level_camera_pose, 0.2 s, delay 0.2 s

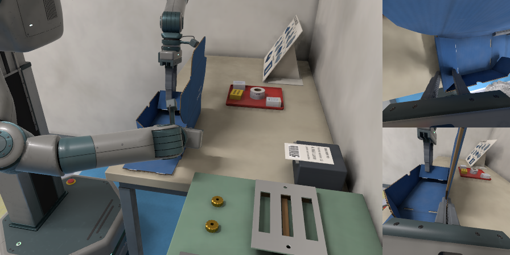R -15 491 832, 17 42 89, 98 3 -20, 3. L -79 471 1054, -4 98 -20, -20 -20 -96, 38. Base. Camera 1313, 0 50 87, 100 1 0
R496623458517542589598503480003 L480618513496598480480480404038 B500500500

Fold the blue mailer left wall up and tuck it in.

R496623458517542589598503480001 L481621514497599489480489403025
